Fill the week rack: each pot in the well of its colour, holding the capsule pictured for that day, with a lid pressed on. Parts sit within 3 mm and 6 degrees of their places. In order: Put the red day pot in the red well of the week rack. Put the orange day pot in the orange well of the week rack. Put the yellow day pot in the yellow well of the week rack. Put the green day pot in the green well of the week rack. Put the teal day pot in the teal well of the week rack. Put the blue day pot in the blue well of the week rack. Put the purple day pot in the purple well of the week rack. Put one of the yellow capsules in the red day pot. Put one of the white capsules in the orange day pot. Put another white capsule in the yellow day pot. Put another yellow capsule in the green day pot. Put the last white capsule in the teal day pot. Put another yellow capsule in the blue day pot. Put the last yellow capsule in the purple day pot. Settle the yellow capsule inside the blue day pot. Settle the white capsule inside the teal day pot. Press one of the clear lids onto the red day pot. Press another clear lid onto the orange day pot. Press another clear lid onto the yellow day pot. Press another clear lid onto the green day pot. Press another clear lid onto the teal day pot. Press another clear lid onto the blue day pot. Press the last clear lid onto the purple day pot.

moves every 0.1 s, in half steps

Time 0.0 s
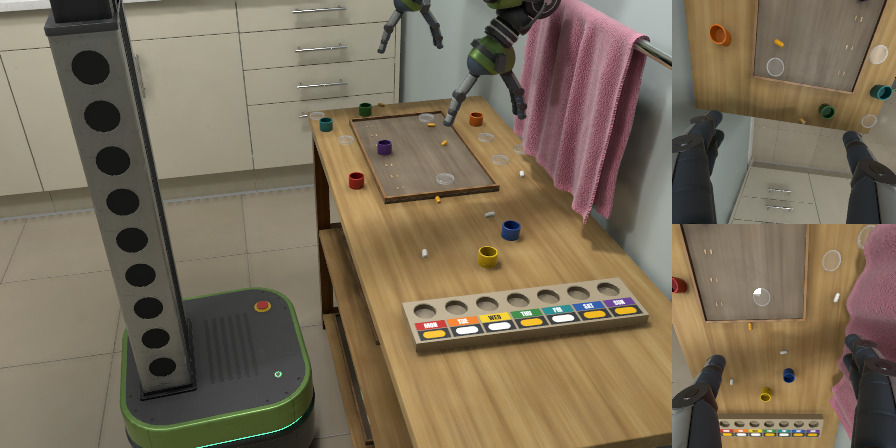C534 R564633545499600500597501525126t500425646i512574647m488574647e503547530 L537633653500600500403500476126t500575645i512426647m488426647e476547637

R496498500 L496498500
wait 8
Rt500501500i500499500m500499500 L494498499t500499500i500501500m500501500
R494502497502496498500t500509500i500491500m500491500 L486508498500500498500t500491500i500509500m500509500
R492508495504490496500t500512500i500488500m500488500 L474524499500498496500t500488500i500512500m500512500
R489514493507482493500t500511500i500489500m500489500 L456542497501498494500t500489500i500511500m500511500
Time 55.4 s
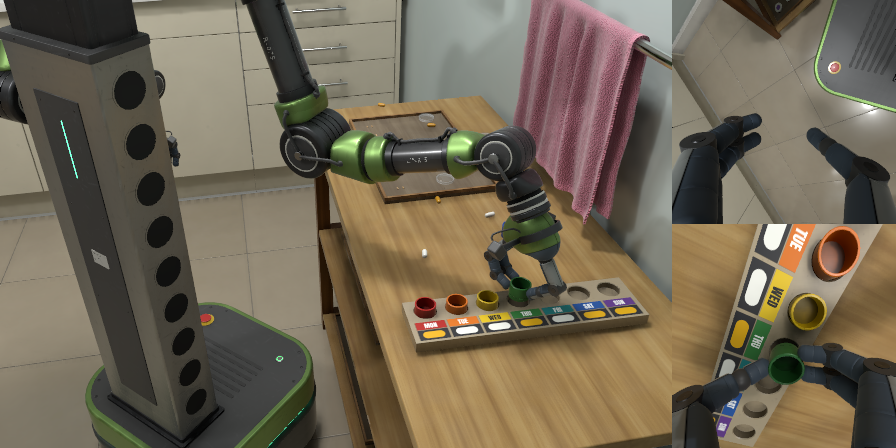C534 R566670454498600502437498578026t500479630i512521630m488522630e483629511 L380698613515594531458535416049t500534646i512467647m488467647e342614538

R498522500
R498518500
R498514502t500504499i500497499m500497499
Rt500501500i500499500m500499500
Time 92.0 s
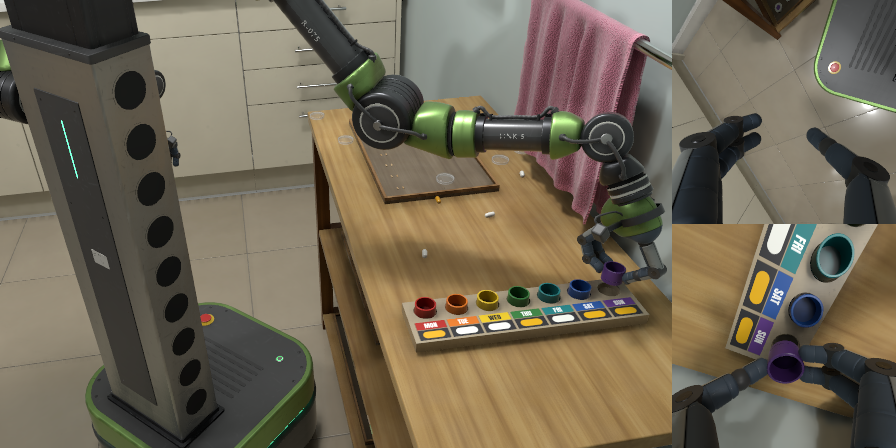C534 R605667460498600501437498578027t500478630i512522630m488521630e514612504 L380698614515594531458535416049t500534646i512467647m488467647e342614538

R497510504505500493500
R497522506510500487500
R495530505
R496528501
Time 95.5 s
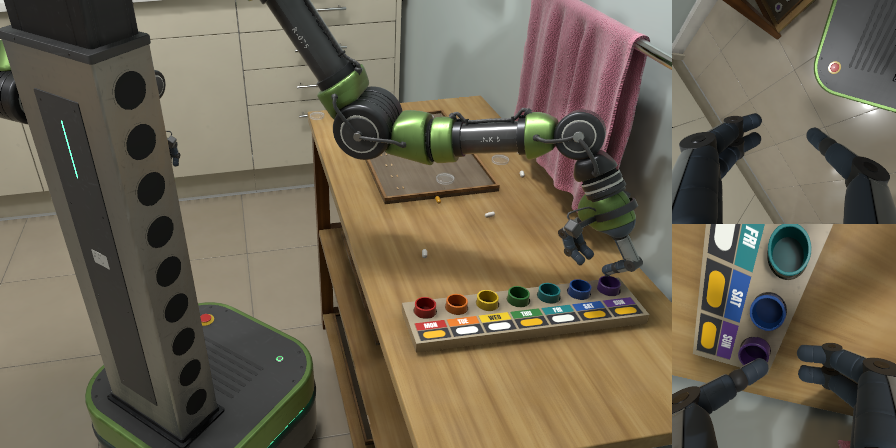C534 R599668467504600506441498581028t500476630i512521630m488521631e504620509 L380698613515594531458535416049t500534646i512467647m488467647e342614538

R425492625499516504500t500503500i500497500m500496500
R430494632499516504500t500504500m500495500
R433496639500514502500t500500501i500500501m500500501
R439496640500512502500t500506497i500496498m500496498
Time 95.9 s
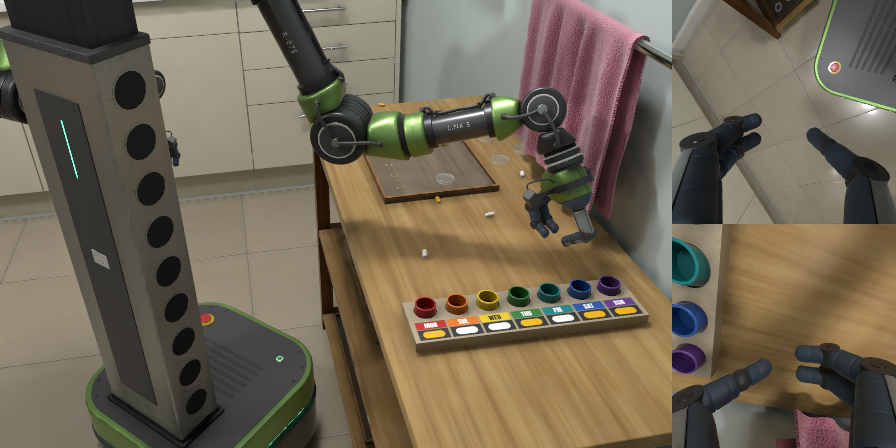C534 R587667488504600505449498586022t500480629i512519630m488519630e493626518 L380698614515594531458534416049t500534646i512467647m488467647e342614538

R441498640500510502500t500502500i500498500m500498500
R443498641499508504500t500503499i500497499m500497499
R444498643t500499502i500500501m500500501
R444498645498504502500t500503499i500498499m500498499
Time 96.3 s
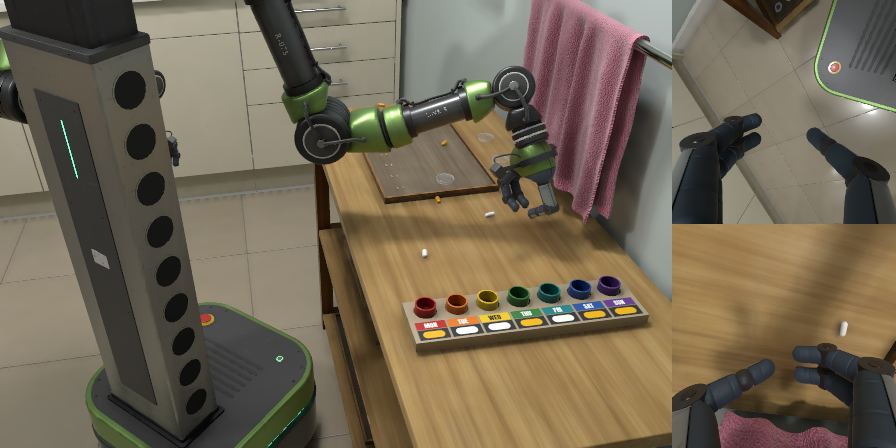C534 R579667510503600504453498588017t500482628i512517630m488516630e485630525 L380698614515594531458534416049t500534646i512467647m488467647e341614538

R446498643498502502500t500499501i500500501m500501501
R446500643
R448500644i500501501m500501501
R448500644500500502500
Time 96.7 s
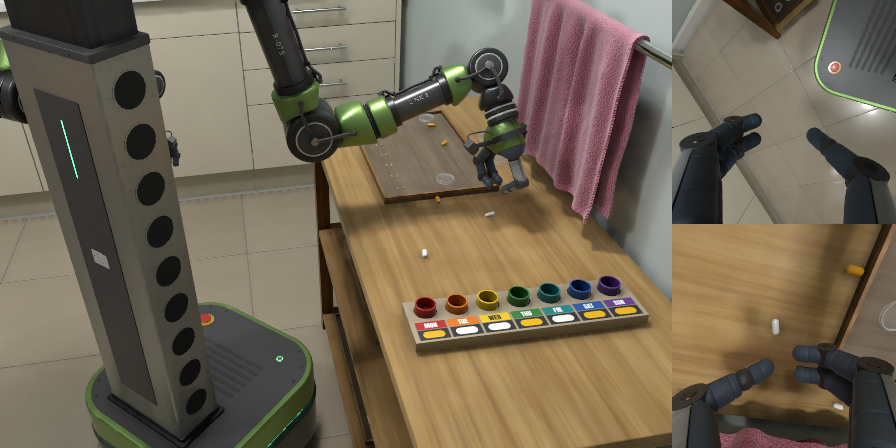C534 R571667531502600502454499589018t500482629i512517631m488517631e479631530 L380698614515594531458534416049t500534646i512467647m488467647e341614538

R450500646
R450500646500498502500
R452502646
R454502646500496502500
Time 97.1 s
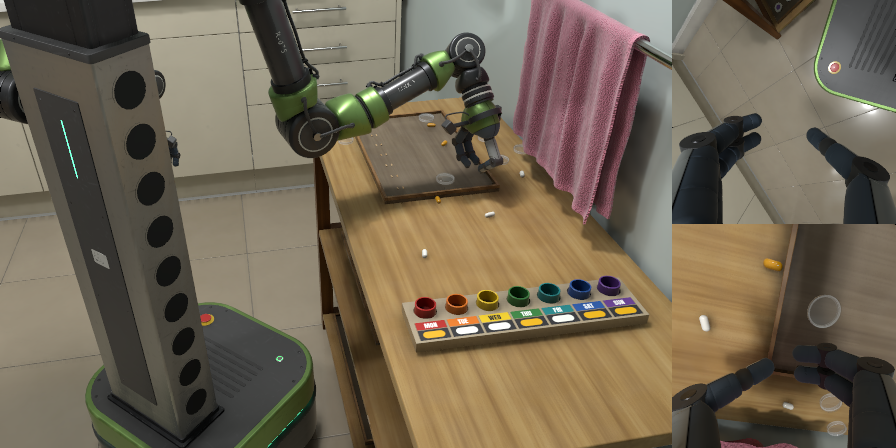C534 R563667554502600501453500589018t500482629i512517631m488517631e478631534 L380698614515594531458534416049t500534646i512467647m488467647e341614538

R458504645500498502500
R464506648
R470508647500500502500
R476510646
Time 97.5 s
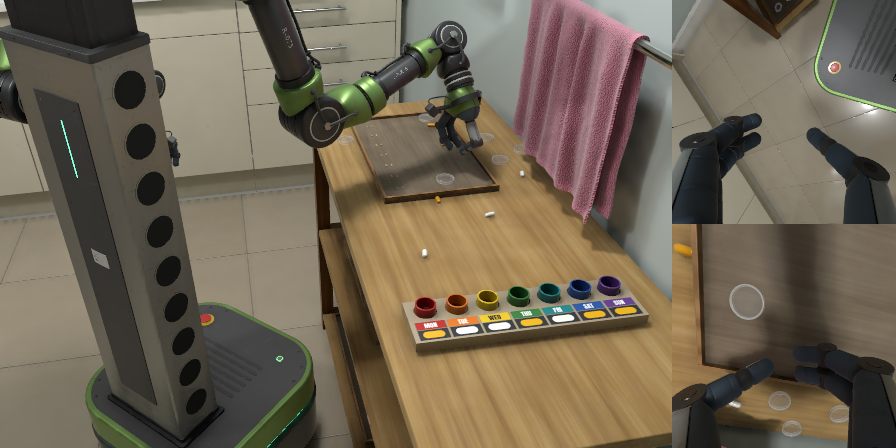C534 R558668576501600500453500588018t500482629i512517631m488517631e480629542 L380698614515594531458534416049t500534646i512467647m488467647e341614538

R484512635500502502500
R489512620500504502500
R495508594
R497506570
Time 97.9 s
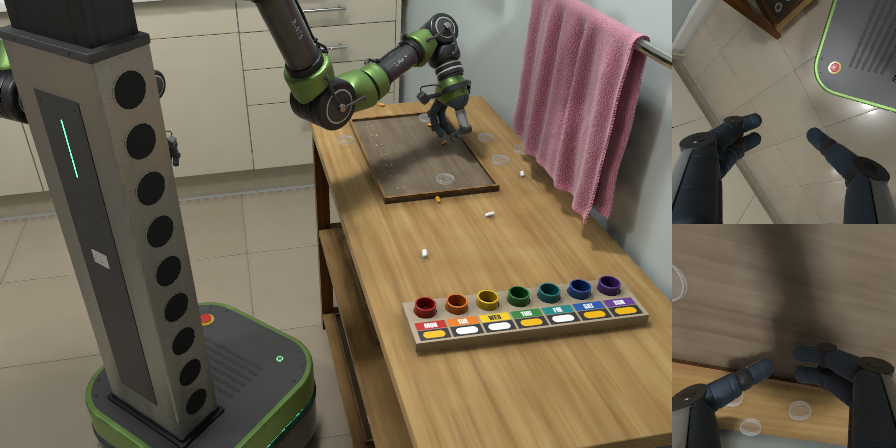C534 R556670595501600500454501589018t500482629i512517631m488517631e486625552 L380698614515594531458534416049t500534646i512467647m488467647e341614538

R497502542
hold
hold
hold
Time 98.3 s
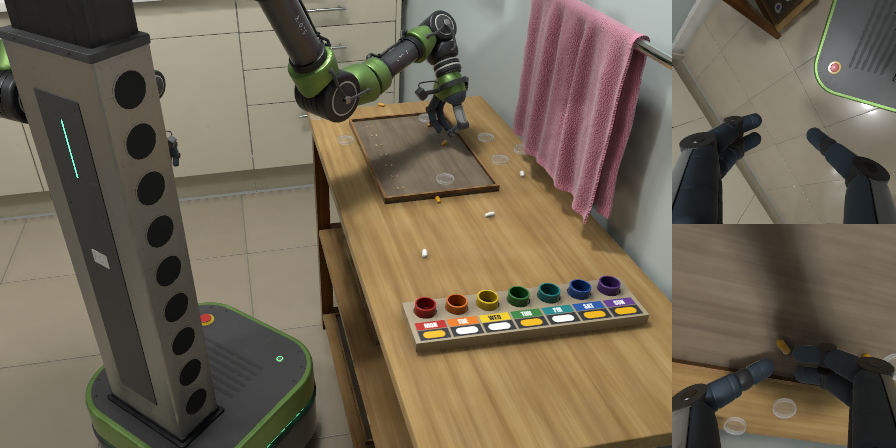C534 R556670601500600500454500589018t500482629i512517631m488517631e487624555 L380698614515594531458534416049t500534646i512467647m488467647e342614538

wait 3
R498498498
R499498496
hold
hold
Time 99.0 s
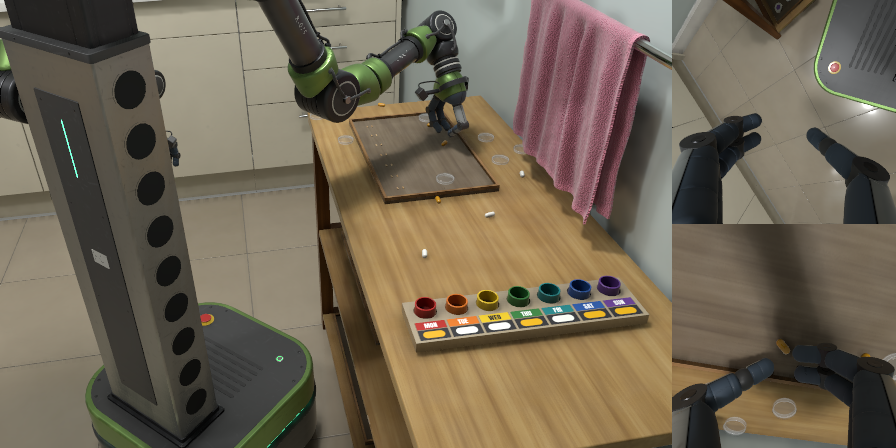C534 R556670600500600500454500589018t500482629i512517631m488517631e487624555 L380698614515594531458534416049t500534646i512467647m488467647e342614538

hold
hold
R500514500500498500500
R500526500500496500500
R500536500
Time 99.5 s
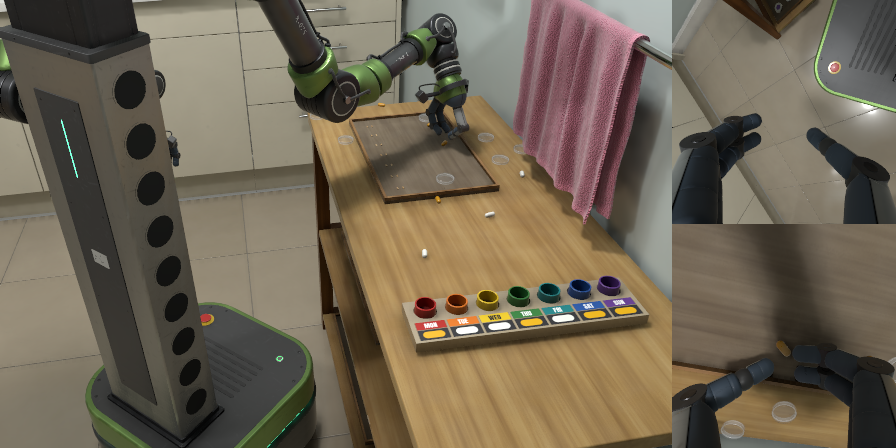C534 R556673600500600500453500588018t500482629i512517631m488517631e487624555 L380698614515594531458534416049t500534646i512467647m488467647e342614538

R500536500500496500500
R498530500
R498522500
hold
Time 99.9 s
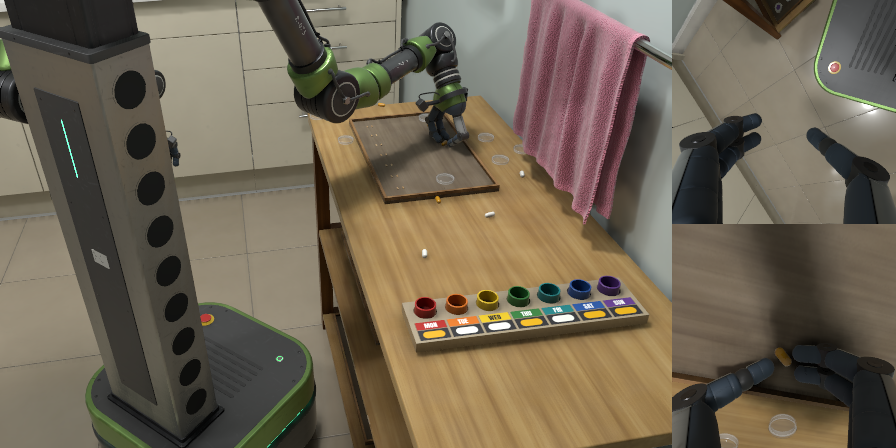C534 R556677601500600500452500588018t500482629i512517631m488517631e487624555 L380698614515594531458534416049t500534646i512467647m488467647e342614538

hold
hold
Rt500503501i500496500m500496500
Rt500504501i500495500m500495500
Rt500504501i500495500m500495500
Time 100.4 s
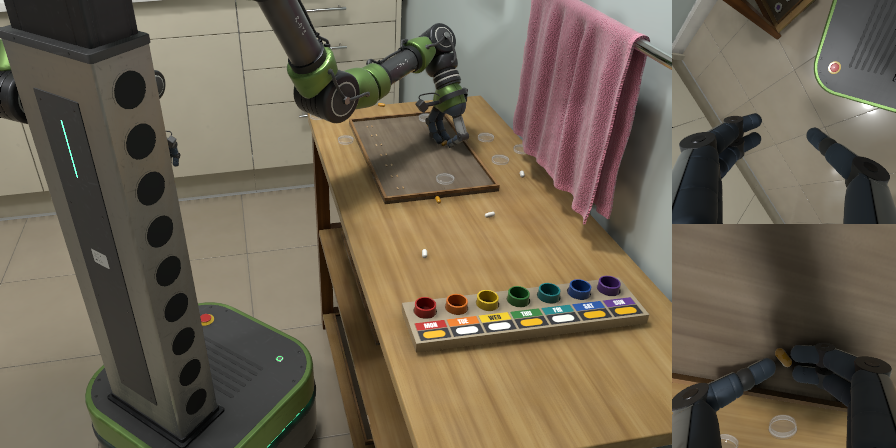C534 R556677601500600500452500588013t500484629i512514631m488514631e487624555 L380698614515594531458534416049t500534646i512467647m488467647e342614538

Rt500504501i500495500m500495500
Rt500504500i500495500m500495500
Rt500505500i500495500m500495500
Rt500504501i500495500m500495500
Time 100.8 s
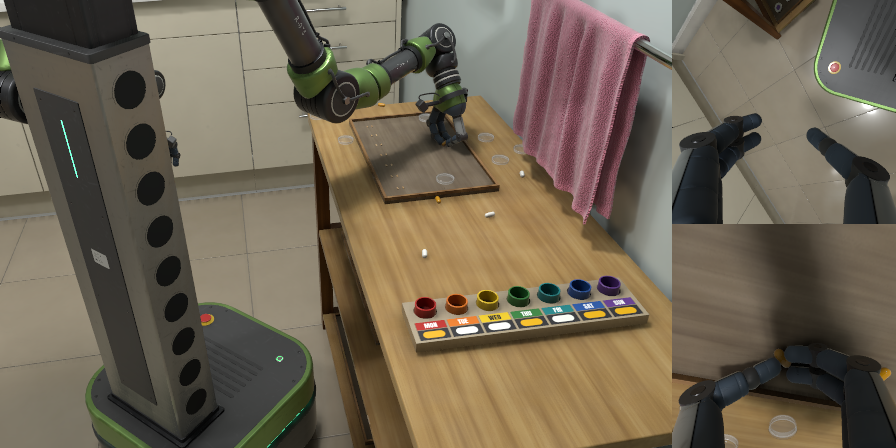C534 R556677601500600500452500588003t500489629i512509631m488509631e487624555 L380698614515594531458534416049t500534646i512467647m488467647e342614538

Rt500499500i500499499m500500499
Rt500500499i500498498m500500499
R498500500
R498496498t500502500i500497499m500498500
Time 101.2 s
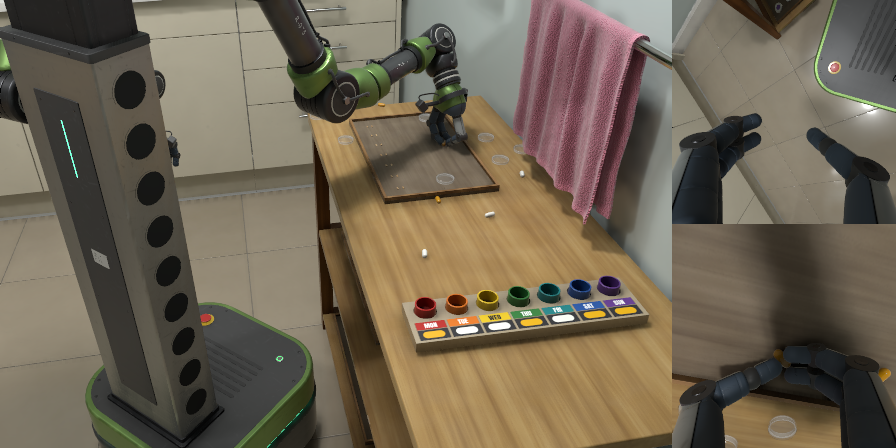C534 R556678601500600500452500588001t500489628i512508631m488507630e487624555 L380698614515594531458534416049t500534646i512467647m488467647e342614538

R498492498
R498486498
R498476498
R497468493
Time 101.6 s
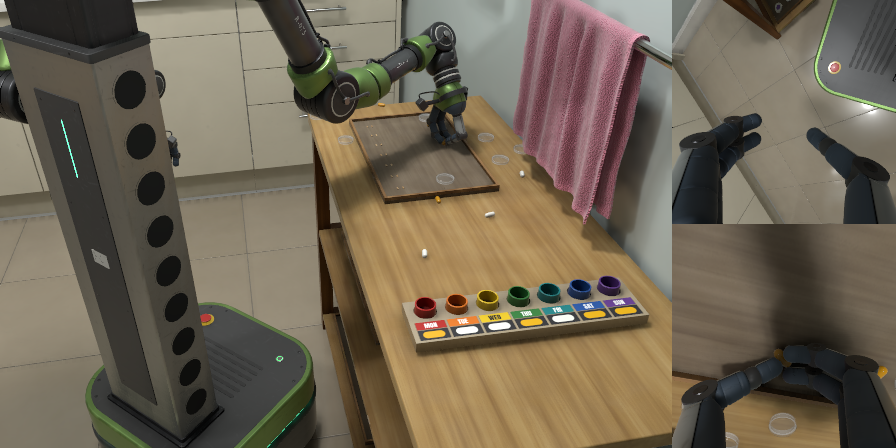C534 R556676601500600500452500588000t500490629i512508631m488505630e487624555 L380698614515594531458534416049t500534646i512467647m488467647e342614538

R495460479
R492456460
R487460433500502500500
R483466408500504500500
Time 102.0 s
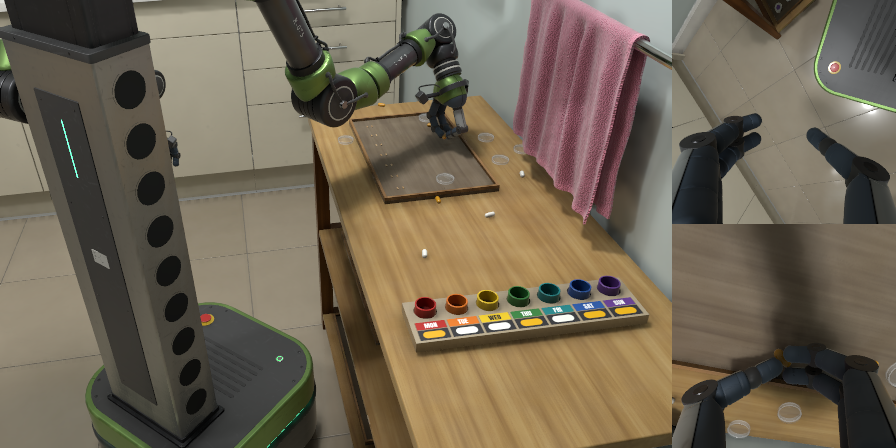C534 R555671597500600500452500588000t500490629i512508631m488505630e485626552 L380698614515594531458534416049t500534646i512467647m488467647e342614538

R477476383500506500500
R474484364500508500500
R471490353498512500500
R470492349498514500500
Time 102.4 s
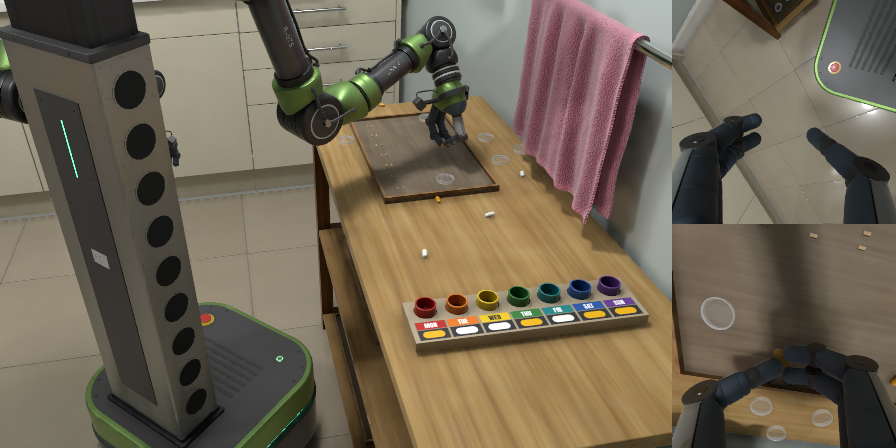C534 R552667577500600501456500590000t500490629i512508631m488505630e478630541 L380698614515594531458534416049t500534646i512467647m488467647e342614538

R470494347498516500500
R470496347498518500500
R470496347498522500500
R468496347498524502500
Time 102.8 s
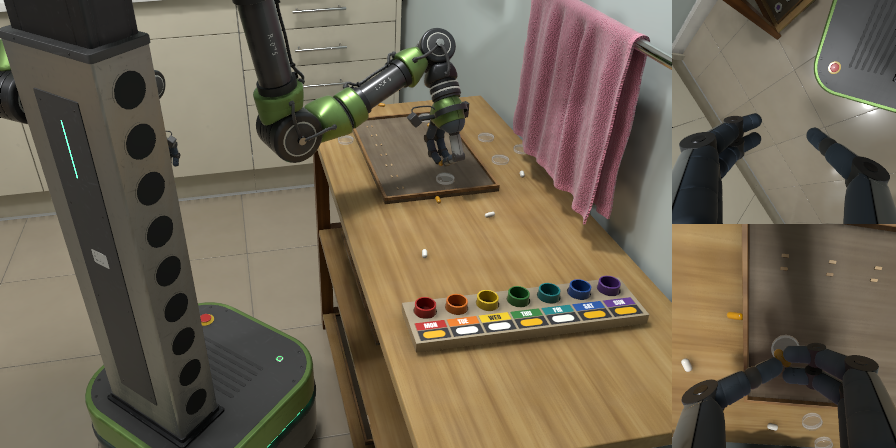C534 R548667557500600500463500593000t500490629i512508631m488505630e468633531 L380698614515594531458534416049t500534646i512467647m488467647e342614538

R470496347498526502500
R470496347500528500500
R472498348498530500500
R470498347498532500500
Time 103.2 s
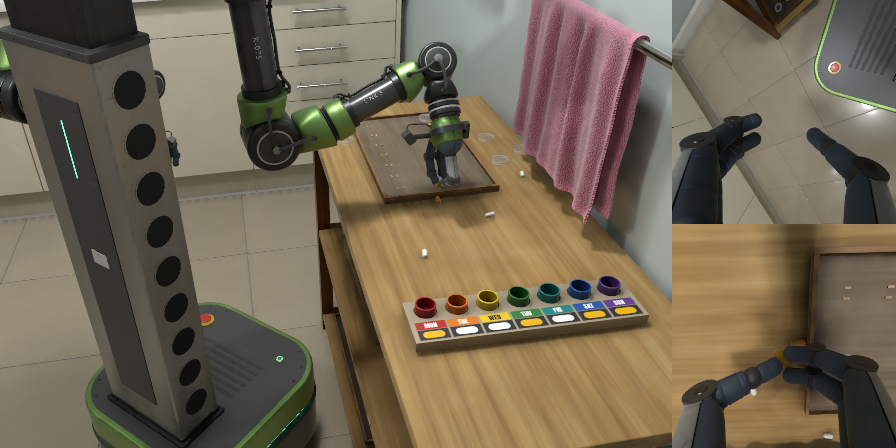C534 R543666531500600501478499597000t500490629i512508631m488505630e460634526 L380698614515594531458534416049t500534646i512467647m488467647e342614538

R470498347498532500500
R468498347498532500500
R470498347498534500500
R470498347498534500500
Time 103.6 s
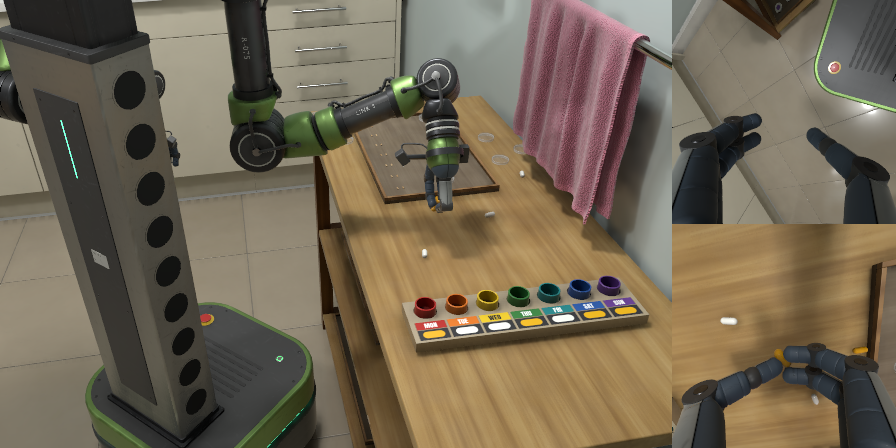C534 R539666508500600501494499600000t500490629i512508631m488505630e455634526 L380698614515594531458535416049t500534646i512467647m488467647e342614538

R470500347498534500500
R470500347498532500500
R470498347498530502500
R472496348498528502500
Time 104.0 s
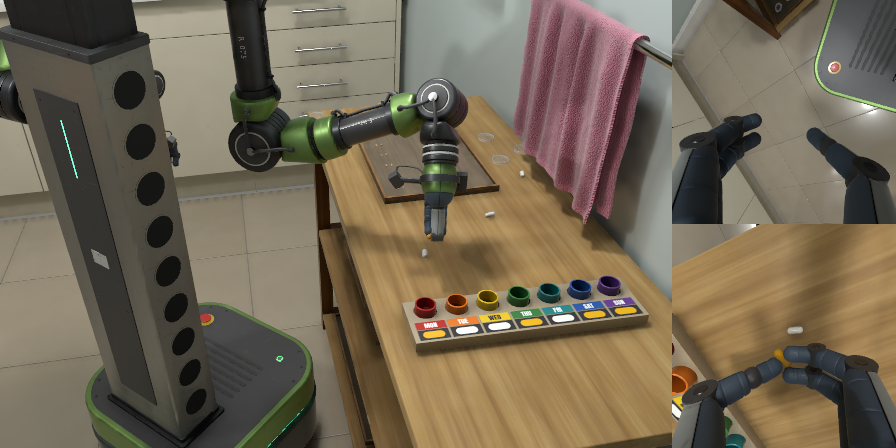C534 R534666485500600501511499599000t500490629i512508631m488505630e457634526 L380698614515594531458535416049t500534646i512467647m488467647e342614538

R472496348498526502500
R472496349498524500500
R474498360496520499500
R478498377496518499500
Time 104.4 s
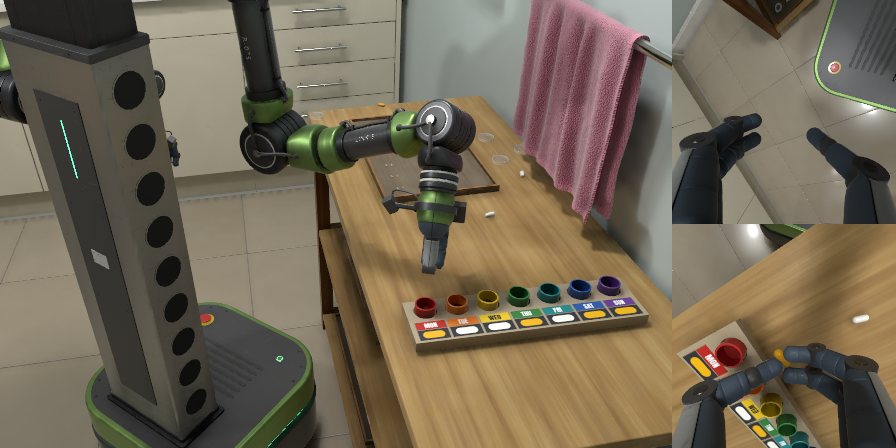C534 R530665462500600501524499597000t500490629i512508631m488505630e464633522 L380698614515594531458535416049t500534646i512467647m488467647e342614538

R484500402
R488498427498508500500
R493498454
hold
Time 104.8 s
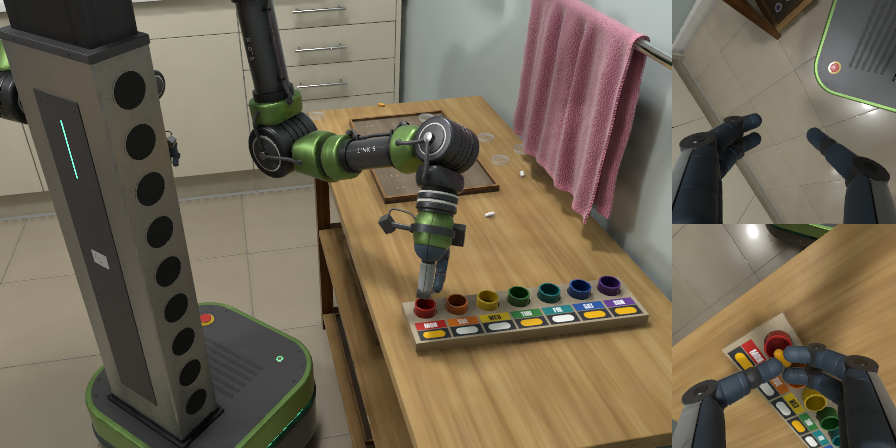C534 R528666450500600500529500596000t500490629i512508631m488505630e468633517 L380698613515594531458535416049t500534646i512467647m488467647e342614538

hold
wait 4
R500500502
hold
R499500504
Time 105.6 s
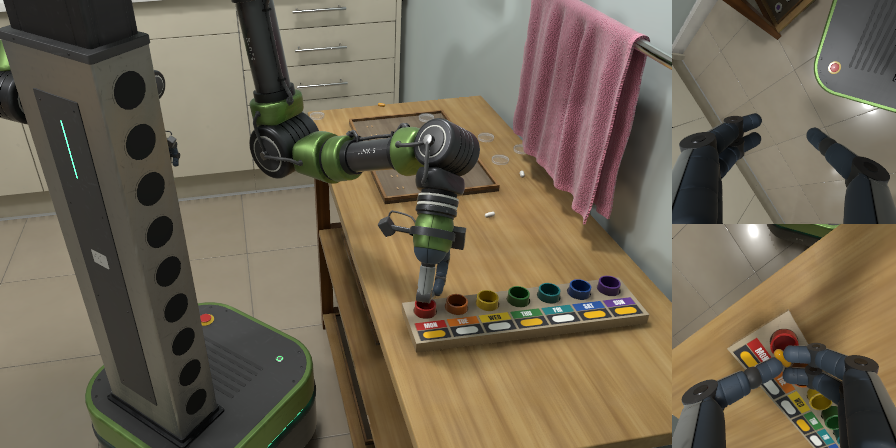C534 R528666448500600500530500595000t500490629i512508631m488505630e469633517 L380698613515594531458535416049t500534646i512467647m488467647e342614538

hold
hold
hold
R500508500
R502516500
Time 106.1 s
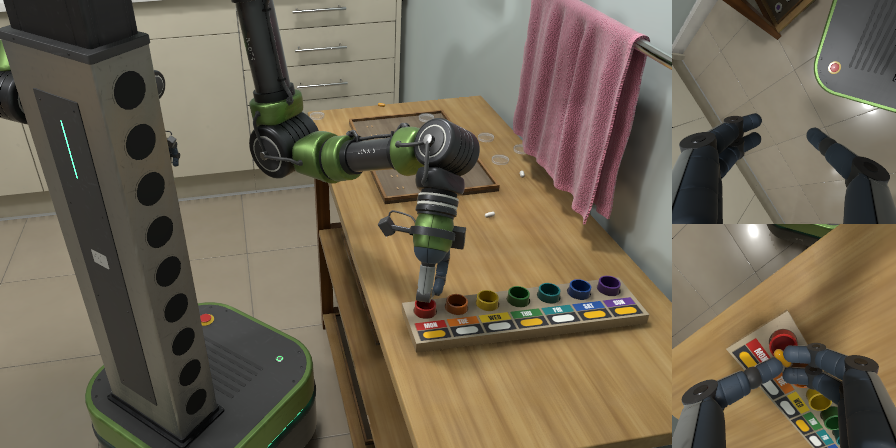C534 R528666448500600500530500595000t500490629i512508631m488505630e469633517 L380698613515594531458535416049t500534646i512467647m488467647e342614538

R502520500
R500520502
R500514502
R498510502
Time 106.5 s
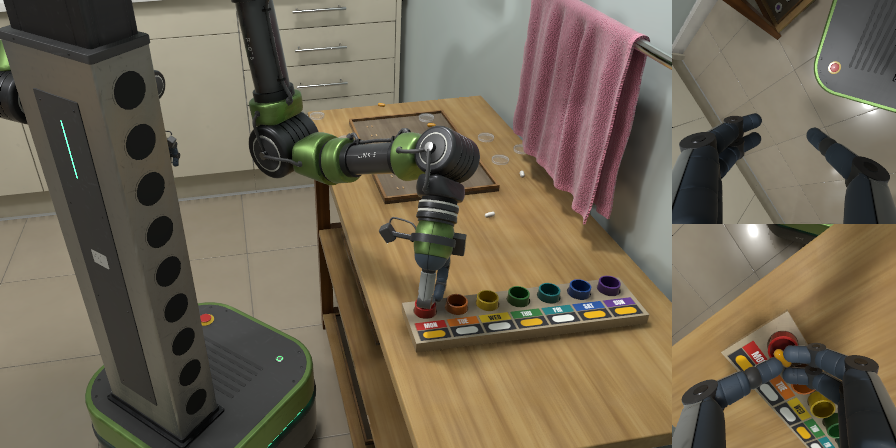C534 R528669448500600500530500595000t500490629i512508631m488505630e468633517 L380698613515594531458535416049t500534646i512467647m488467647e342614538

hold
hold
Rt500501500i500499500
Rt500499500i500501500m500501500
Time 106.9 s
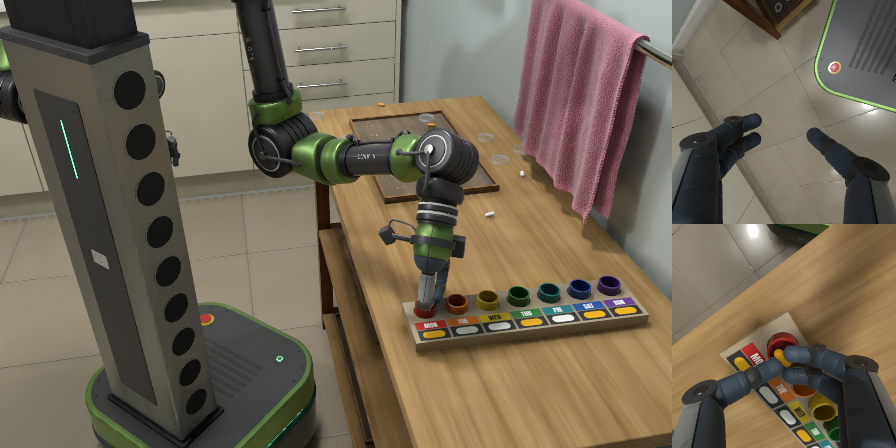C534 R528670448500600500530500595000t500490629i512508631m488505630e468633518 L380698613515594531458535416049t500534646i512467647m488467647e342614538

Rt500498500i500502500m500503500
Rt500496500i500503500m500504500
hold
Rt500499500i500502499m500504500
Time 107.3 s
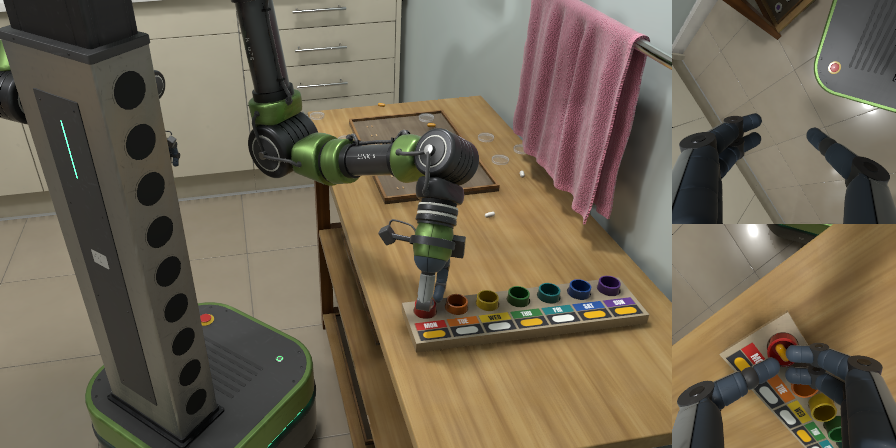C534 R528670448500600500530500595006t500487629i512511632m488509630e468633518 L380698613515594531458535416049t500534646i512467647m488467647e342614538

hold
hold
R500496500m500501501
R500492500t500496500i500504500m500505501
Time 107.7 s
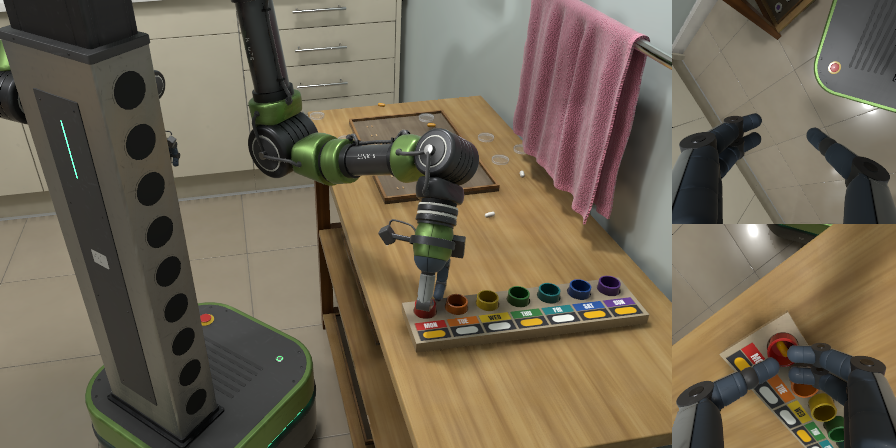C534 R528670448500600500530500595008t500487629i512512631m488511630e468633518 L380698613515594531458535416049t500534646i512467647m488467647e342614538

R500484500t500494500i500506500m500507500
R500480502m500506500
R498482502
hold
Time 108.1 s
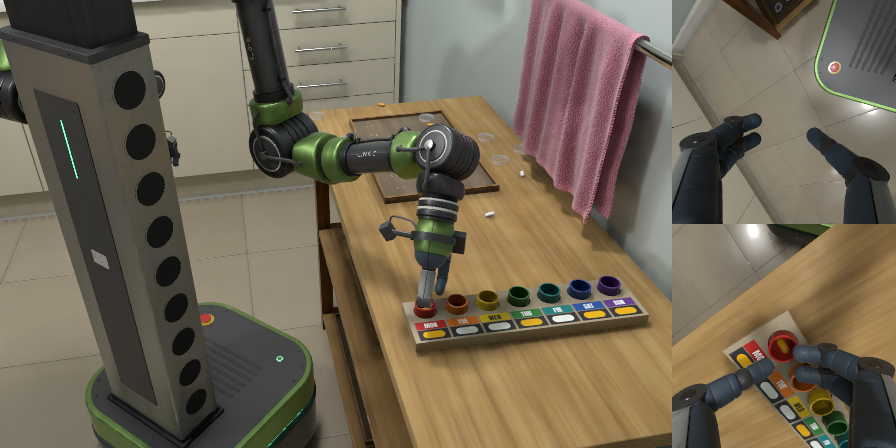C534 R528667448500600500530500595019t500481629i512517631m488518631e468633517 L380698613515594531458535416049t500534646i512467647m488467647e342614538

hold
hold
hold
R492498509500496500500
R485498520500490500500
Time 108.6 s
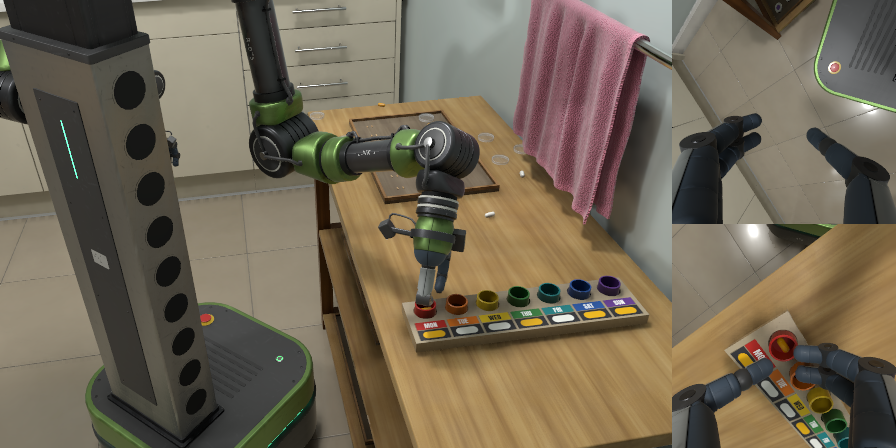C534 R528667448500600500530500595020t500481629i512518631m488518631e468633517 L380698613515594531458535416049t500534646i512467647m488467647e342614538

R473498538500480500500
R465500555500472500500
R464502571500462500500
R468504582500454500500
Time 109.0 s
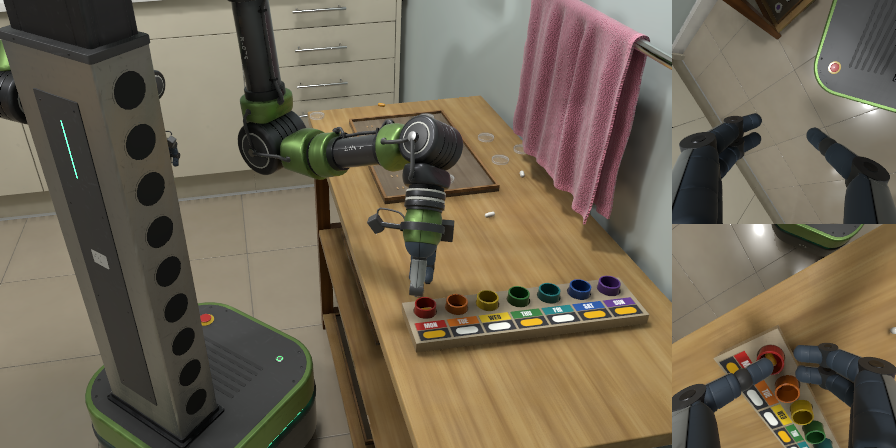C534 R524667455500600500517500598020t500481629i512518631m488518631e461634523 L380698613515594531458535416049t500534646i512467647m488467647e341614538

R480506586500450500500
R490508586500446500500
R497508583500446500500
R501508579500446500500
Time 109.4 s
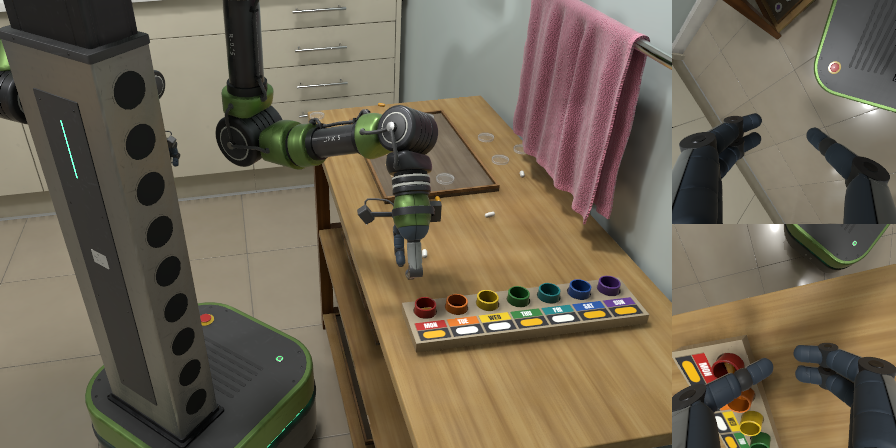C534 R522668468500600499490501600020t500481629i512518631m488518631e450633531 L379698614515594531458535416049t500534646i512467647m488467647e341614538

R506508576500446500500
R510508575500446500500
R517508572502446500500
R521510570502446498500
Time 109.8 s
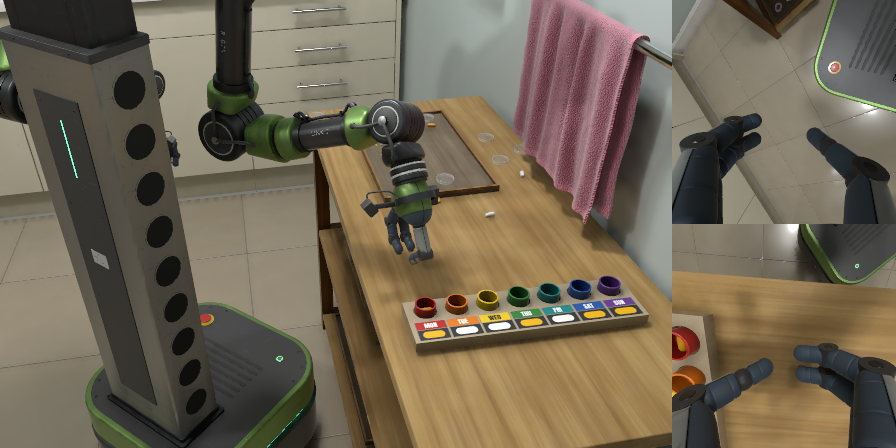C534 R523669479500600499463501593020t500481629i512518631m488518631e442632534 L379698614515594531458535416049t500534646i512467647m488467647e341614538

R528510565502446498500
R535512560502446498500
R538510553500450500500
R539510545500456500500
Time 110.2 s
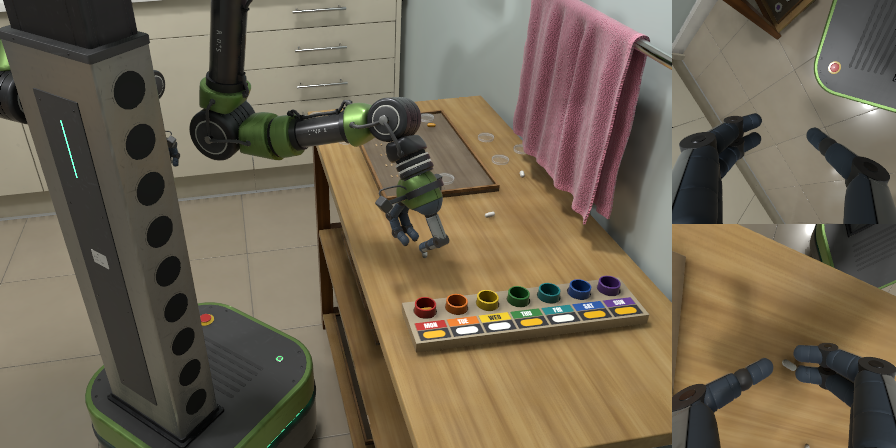C534 R528671489500600500438500579020t500481629i512518631m488518631e438631533 L379698614515594531458535416049t500534646i512467647m488467647e342614538

R533508534500466500500
R526506525502474498500
hold
hold
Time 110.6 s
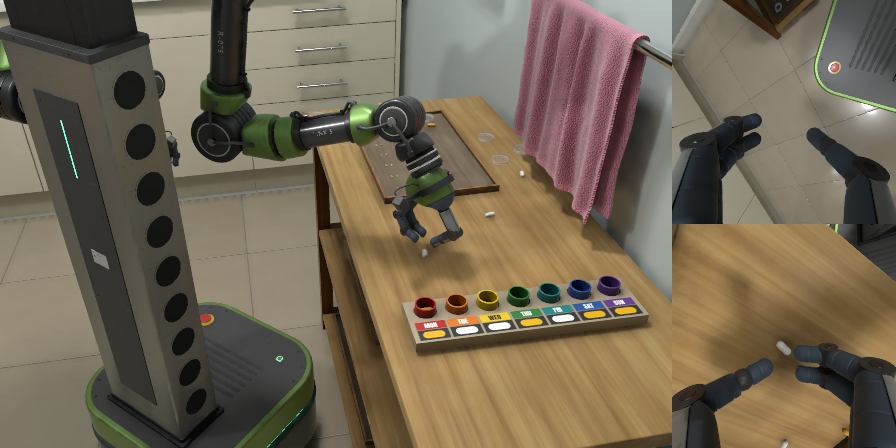C534 R532672493500600500427500568020t500481629i512518631m488518631e439632532 L380698614515594531458535416049t500534646i512467647m488467647e342614538

hold
hold
hold
R500514502500496500500
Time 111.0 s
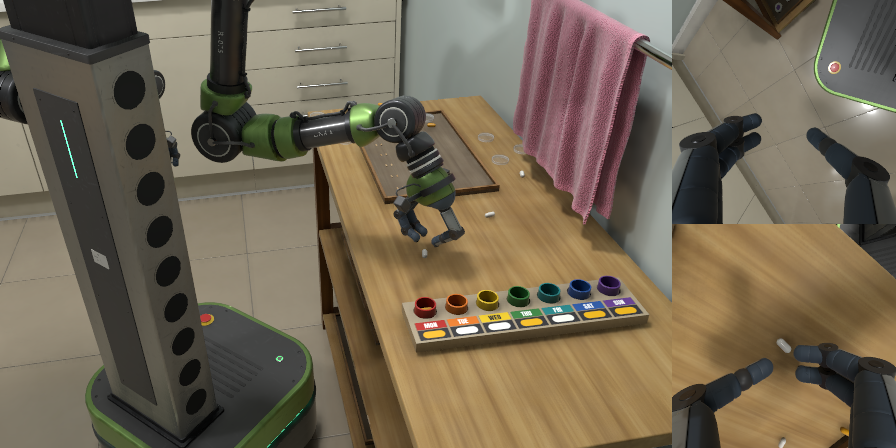C534 R533672493500600500426500567020t500481629i512518631m488518631e439632532 L379698614515594531458535416049t500534646i512467647m488467647e342614538

R500528502500492500500
R500538502
R498538500498494500500
R498532500
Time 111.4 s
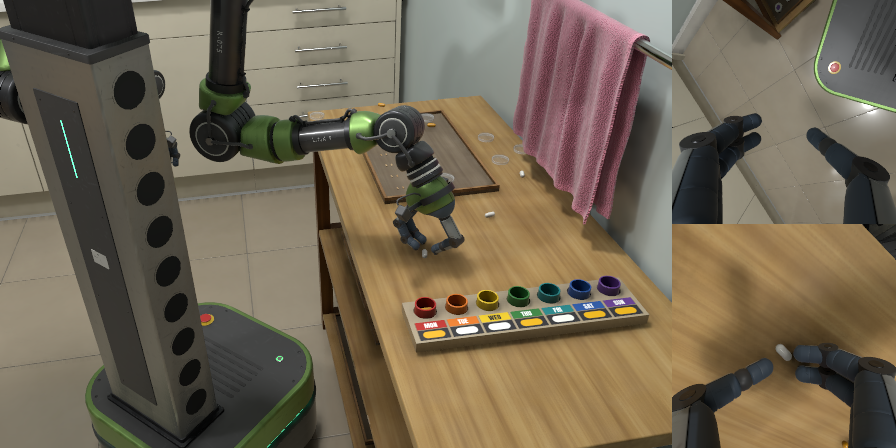C534 R533677494500600500423500564020t500481629i512518631m488518631e438631532 L379698614515594531458535416049t500534646i512467647m488467647e342614538

R498522500
R500514500500500500500
hold
hold
Rt500503501i500496500m500496500
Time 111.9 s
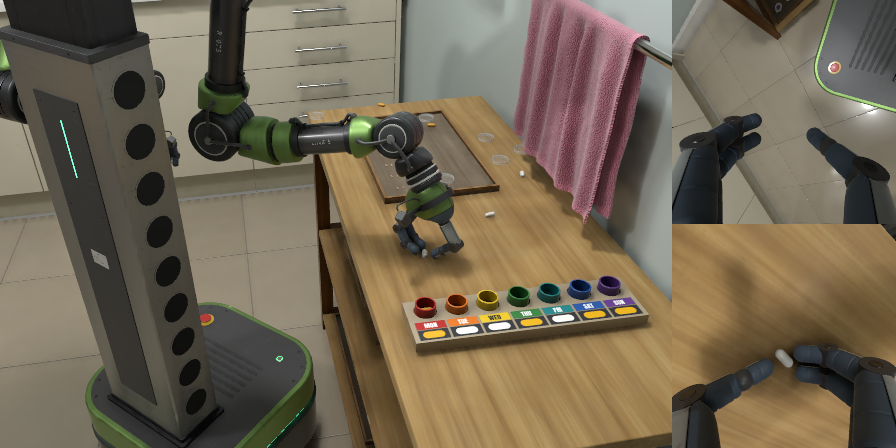C534 R533679493500600500423501564019t500481629i512518631m488518631e438631532 L379698614515594531458535416049t500534646i512467647m488467647e342614538

Rt500504501i500495500m500495500
R498502502t500504501i500495500m500495500
Rt500505500i500495500m500495500
Rt500505500i500495500m500495500
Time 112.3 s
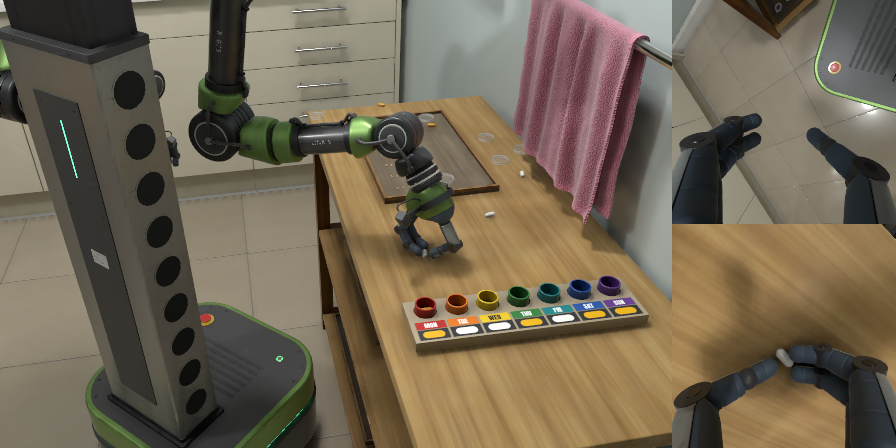C534 R533679493501600500423501564010t500486629i512512631m488513631e438631532 L379698614515594531458535416049t500534646i512467647m488467647e342614538

Rt500505500i500495500m500495500
Rt500504501i500495500m500495500
Rt500499501i500499500m500495500
Rt500500499i500499499m500500499
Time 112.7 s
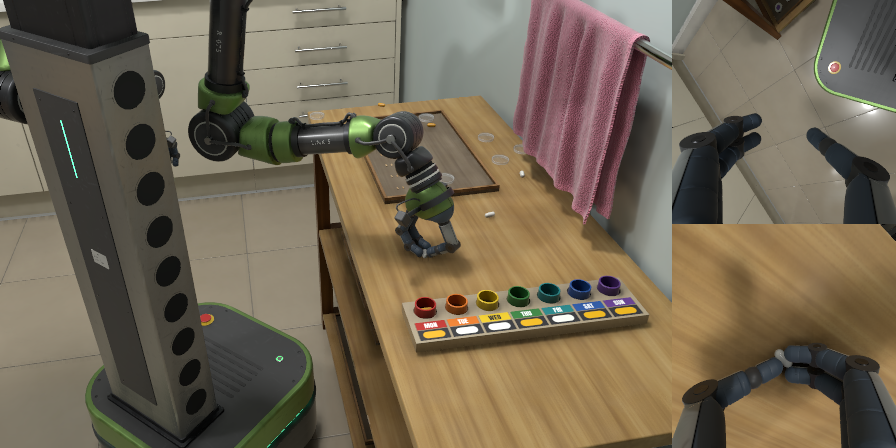C534 R533679493500600500423501564001t500490629i512509632m488507631e438631532 L379698614515594531458535416049t500534646i512467647m488467647e342614538

Rt500501499i500498498m500500499
Rt500502499
R500500500
R500496500
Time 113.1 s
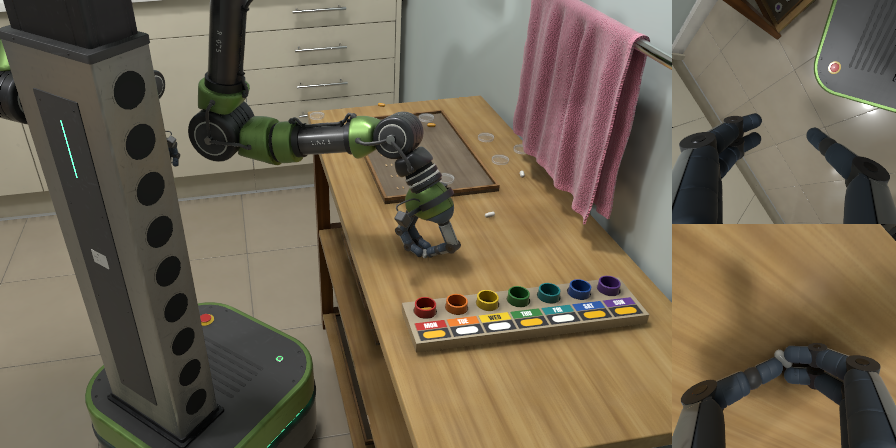C534 R533680493500600500423500564001t500490628i512509631m488507630e438631532 L379698614515594531458535416049t500534646i512467647m488467647e342614538

R500492500i500498499
R500486500
R500478500
R500472498500504500500
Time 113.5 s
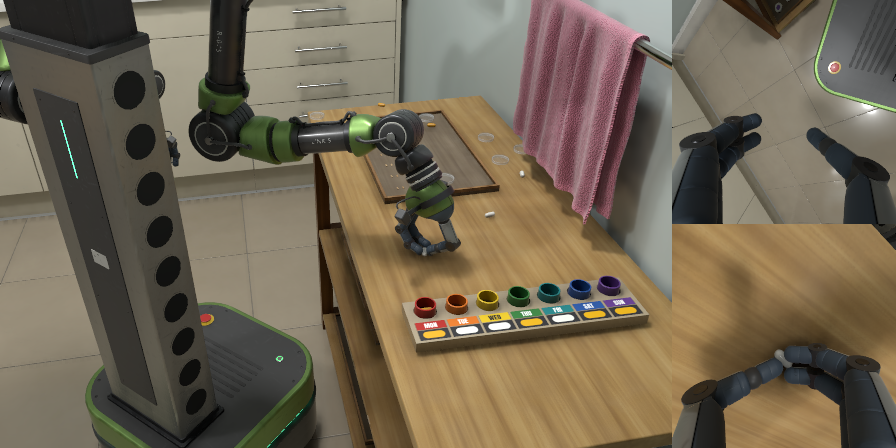C534 R533678493500600500423500564001t500490629i512509631m488507630e438631532 L379698614515594531458535416049t500534646i512467647m488467647e342614538

R501468492500510500500
R502468486500518500500
R506472475500528500500
R508476463500536500500
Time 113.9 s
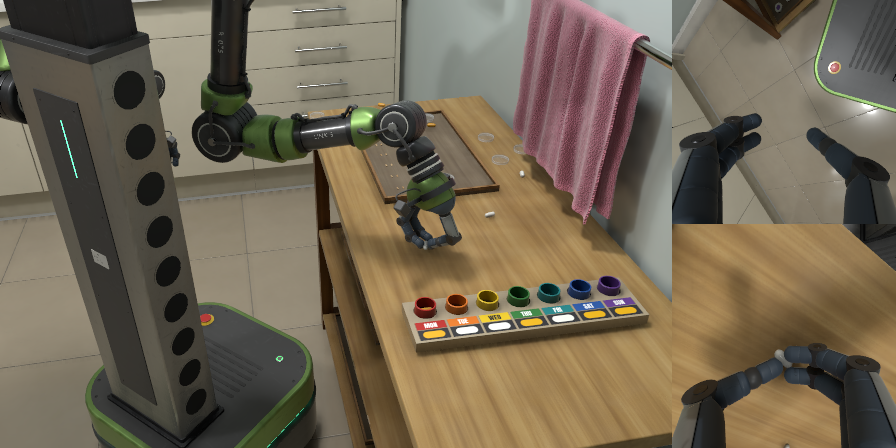C534 R533674492500600500427500568001t500490629i512509631m488507630e440632532 L379698614515594531458535416049t500534646i512467647m488467647e342614538

R510480451500542500500
R512482441500548500500
R512484437500552500500
R513486433498554500500
